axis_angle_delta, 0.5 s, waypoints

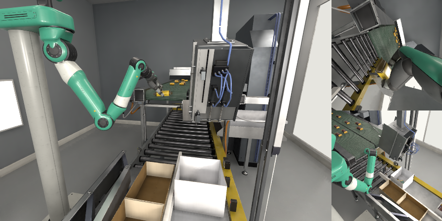R 544 296 534, 58 24 -78, -17 97 17, 26, tips 21 26 153, 22 91 154, 9 55 79. Camera 776 -721 669, -19 95 -24, 98 20 0

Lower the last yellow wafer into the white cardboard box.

position: 7.7 -10.4 -14.6; rotation: -0.05 0.03 -1.00 20.5; gripper: 1.1; thumb: 0.1 1.7 -0.3; index: 0.2 -1.7 -0.4; middle: 0.0 0.0 0.0
